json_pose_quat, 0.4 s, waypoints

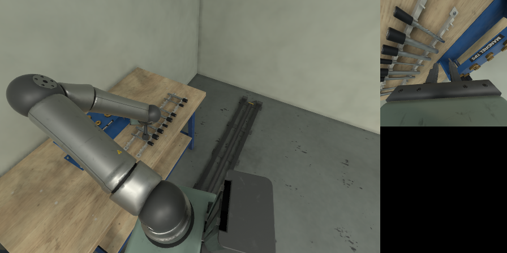R 344 -389 129, 60 -26 -76, 74 53 41, 26. Base. Camera -50 78 827, 14 -58 -80, -97 -24 0
{"arm": {"position": [0.344, -0.389, 0.129], "rotation": [0.346, 0.481, 0.804, 0.046], "gripper": 0.026}, "base": [0.000, 0.000, 0.000]}

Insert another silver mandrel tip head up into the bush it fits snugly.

{"arm": {"position": [0.302, -0.363, 0.097], "rotation": [0.443, 0.290, 0.848, -0.013]}}
